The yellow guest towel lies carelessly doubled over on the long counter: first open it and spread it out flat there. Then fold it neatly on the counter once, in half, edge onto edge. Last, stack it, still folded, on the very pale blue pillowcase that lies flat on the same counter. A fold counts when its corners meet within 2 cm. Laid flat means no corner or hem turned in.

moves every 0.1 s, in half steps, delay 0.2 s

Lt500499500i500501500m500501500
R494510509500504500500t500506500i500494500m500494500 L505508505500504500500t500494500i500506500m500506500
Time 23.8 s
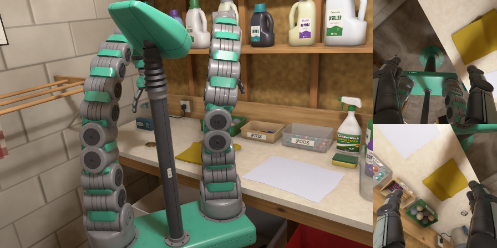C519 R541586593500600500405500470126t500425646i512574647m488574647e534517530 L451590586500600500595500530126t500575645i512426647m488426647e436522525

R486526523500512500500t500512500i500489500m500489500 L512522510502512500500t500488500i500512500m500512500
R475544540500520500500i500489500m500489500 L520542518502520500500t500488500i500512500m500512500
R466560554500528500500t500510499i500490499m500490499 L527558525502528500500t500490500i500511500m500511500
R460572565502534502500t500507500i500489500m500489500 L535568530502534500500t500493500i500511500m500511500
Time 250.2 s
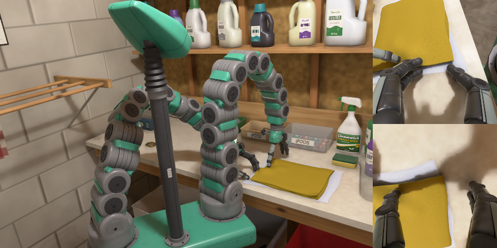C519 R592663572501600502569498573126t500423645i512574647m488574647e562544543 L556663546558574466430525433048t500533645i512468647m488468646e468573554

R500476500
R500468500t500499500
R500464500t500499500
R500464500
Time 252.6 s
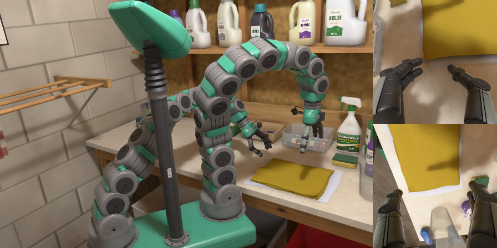C519 R614624521502600506568494573126t500425646i512574647m488574647e558531493 L581655581551582474431521431049t500534645i512468647m488468646e500582559

R524490426500500498500 L522532508
R514496446 L511530504
R507500472498500498500 L505526503
L502518502502498500500
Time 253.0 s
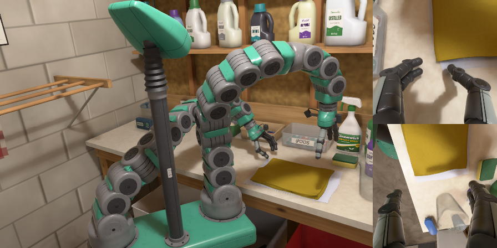C519 R619622505504600507567492574126t500425646i512574647m488574647e559533482 L587662584552582475432522430049t500534645i512468647m488468646e505590560

R502500500 L503508504
L506506507
L508506511
L511504512e514524499
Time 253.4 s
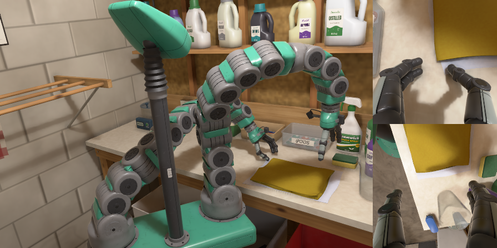C519 R620622504505600506567492574126t500425646i512574647m488574647e558533482 L587664585552582475432522430049t500534645i512468647m488468646e506591560

L513504514t500499501e516526499
L515504511t500499501e513522504
L513504514
L510506510
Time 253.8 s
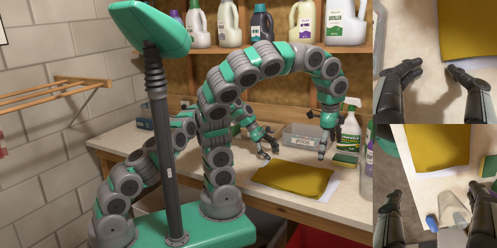C519 R620622504505600506567492574126t500425646i512574647m488574647e558533482 L590663588552582475432522430049t500533646i512468647m488468646e509596561

Lt500499500
hold
Lt500498500
hold
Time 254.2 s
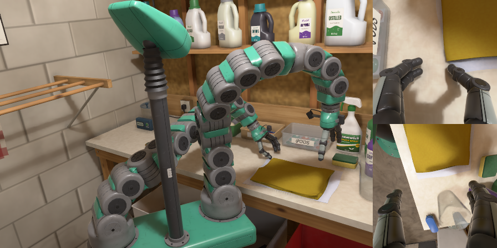C519 R620622504505600506567492574126t500425646i512574647m488574647e558533482 L591663589551582475432521430049t500534646i512468647m488468646e511599562

hold
hold
Le495488507
hold
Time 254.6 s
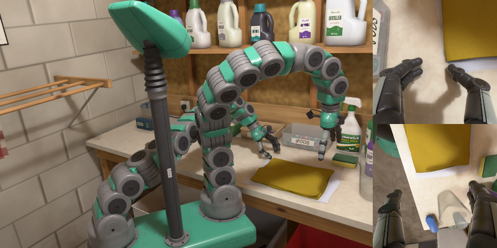C519 R620622504505600506567492574126t500425646i512574647m488574647e558533482 L591664589551582475432521430049t500534646i512468647m488468646e511599562

Lt500498500e492486510
L500504502t500498500
L500492502505498503500
L500476502509496506500
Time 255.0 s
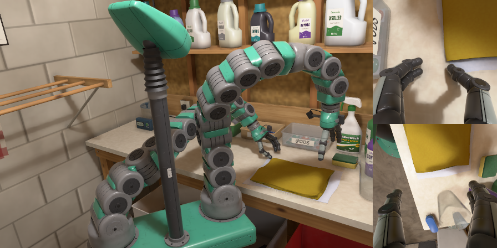C519 R620622504505600506567492574126t500425646i512574647m488574647e558533482 L591664589551582475432521430048t500533645i512468647m488468646e510596564

L502466491512494510500t500501500
L505470483515492515500
L508474468520490518500
L511478451522488518500
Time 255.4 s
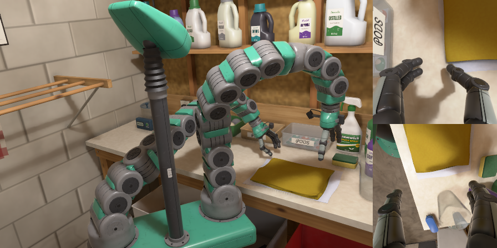C519 R620622504505600506567492574126t500425646i512574647m488574647e558533482 L592658587546588485433522429048t500532645i512468647m488468646e512588558

L512486449518490517500
L510498457515492513500
L507506466512494510500
L507516472510496508500
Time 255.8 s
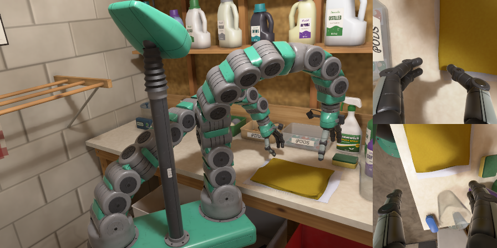C519 R620622504505600506567492574126t500425646i512574647m488574647e558533482 L594655578536593501436525427048t500533645i512468647m488468646e517579543

L500500500500500500500
hold
hold
hold
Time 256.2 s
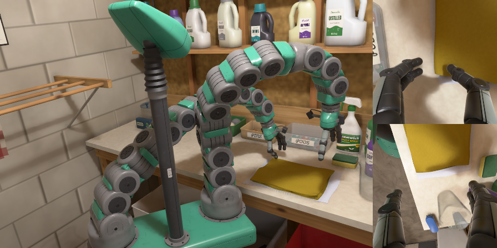C519 R620622504505600506567492574126t500425646i512574647m488574647e558533482 L594656576534594503437525427048t500533645i512468647m488468646e517578541

hold
R501500504t500501500m500499500 L498498502
R498506521t500506500i500494500m500493500 L487490509495502495500
R496512542500500502500t500512500i500488500m500488500 L473482516488504490500
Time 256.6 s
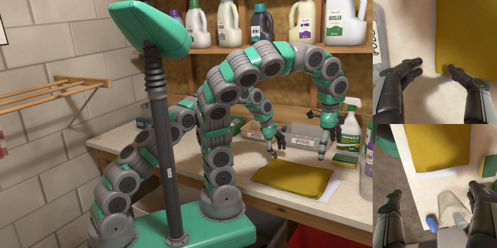C519 R620622504505600506567492574126t500425646i512574647m488574647e559533482 L594656576534594503437525427048t500533645i512468647m488468646e517578541

R495516558m500489500 L455476521481506486500
R493518567t500509499i500490499m500489499 L439472522478508482500
R488522570502500502500t500507499i500490499m500491499 L424480515474508481500
R484524571t500506500i500496500m500496500 L415494503471506479500
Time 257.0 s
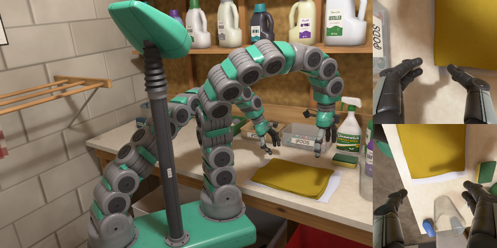C519 R619625516504600506567493574107t500437646i512562647m488561647e561532490 L585651580544589490436523427048t500533645i512468647m488468646e505573550

R479526578504500499500t500506500i500496500m500497500 L405502495472506481500
R474528585504498499500t500503502i500493501m500492501 L400502488474506483500
R473530587t500497500i500498500m500498500 L397508484474506485500
R471532588504498499500t500501500i500499500 L398508482474506485500
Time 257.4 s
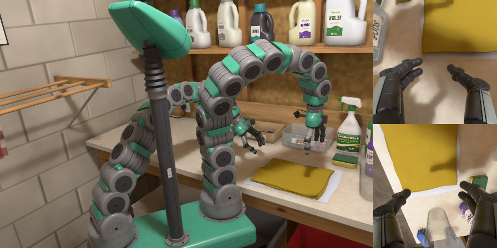C519 R614631533503600508567492574094t500444646i512555647m488554647e562533500 L565650578556578472437519425048t500533645i512468647m488468646e481571560

R470534586504498499500t500510500i500493500m500494500 L404510479477506486500
R475534587504498497500t500502499i500501500m500501500 L411516473479506488500
R474538585504498499500t500500499 L418520470481506487500
R474542583504498499500m500504500 L428526466484504489500e416540517
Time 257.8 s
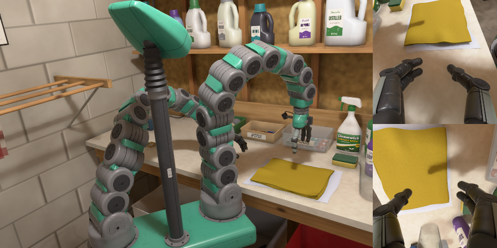C519 R608638552504600509566491575084t500448646i512550647m488550647e563534514 L544652573564565459436515424048t500533645i512468647m488468646e458575567

R475544578 L445526470488504492500
R476546572504498497500 L460522475491504496500
R479544559 L479512486
R482538542
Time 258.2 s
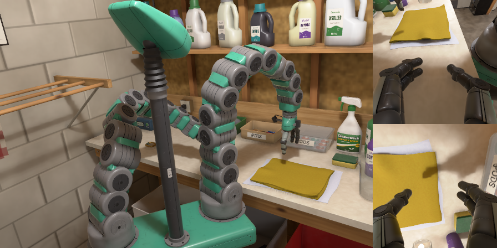C519 R602648570504599510565490575092t500445645i512554647m488553647e564538529 L532657566567556452436512424048t500533645i512468647m488468646e442582570

R484536534 L498500500
R483536526
R487532515
R493526506
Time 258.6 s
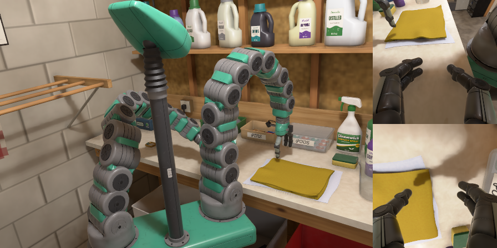C519 R598657578505599511565489575092t500445645i512554647m488554647e565542537 L531658565567556451435512425048t500533645i512468647m488468646e442582570

R498520500
R500516500
R502508502
R503502504
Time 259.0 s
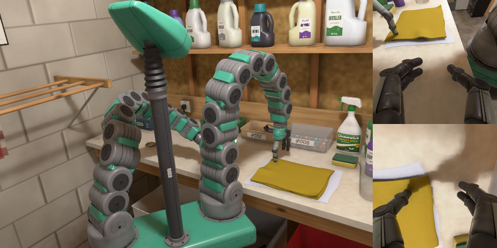C519 R597662578505599511565489575092t500445645i512554647m488554647e566545540 L531658565567556451435512425048t500533645i512468647m488468646e442582570

R506500507
R508502511
R509502513
R509502513t500501501
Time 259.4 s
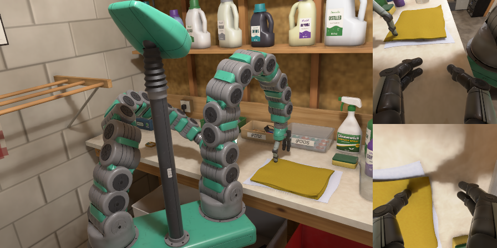C519 R599662580505599511565489575092t500444645i512554647m488554647e567545541 L531658565567556451435512425048t500533645i512468647m488468646e442582570

R508500511
R506500509t500502501
R503500505
hold
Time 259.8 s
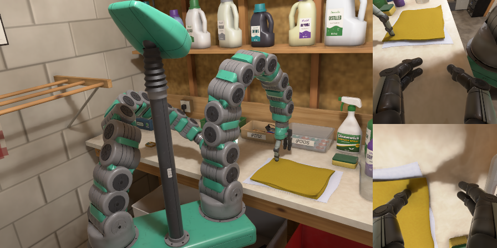C519 R601662582504599511565489575093t500444646i512554647m488554647e569546543 L531658565567556451435512425048t500533645i512468647m488468646e442582570

Rt500502500
R500502502t500502500
hold
Rt500502500
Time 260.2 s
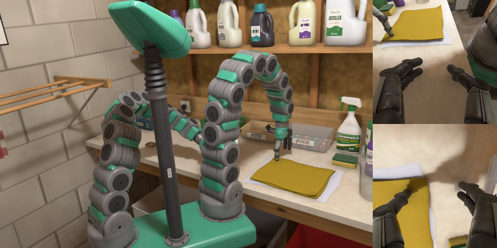C519 R601662583505599511565489575092t500445646i512554647m488554647e569546543 L531658565567556451435512425048t500533645i512468647m488468646e442582570

hold
R500500500
R500488500
R502472500
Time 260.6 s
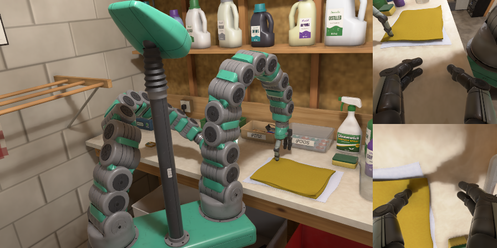C519 R601662583505599511565489575091t500445646i512554647m488554647e569546543 L531658565567556451435512425048t500533645i512468647m488468646e442582570

R505458495
R510448488t500499500
R517440474
R527434460
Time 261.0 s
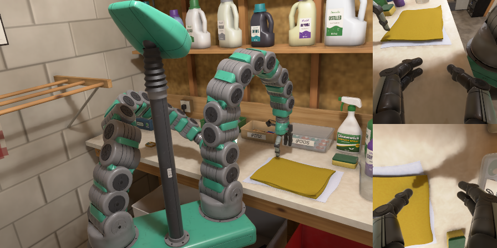C519 R602653581505599511565488575090t500446646i512554647m488554647e566541539 L531658565567556451435512425048t500533645i512468647m488468646e442582570

R533430452498500502500
R534430446
R540432445498500502500
R541438443499500504500
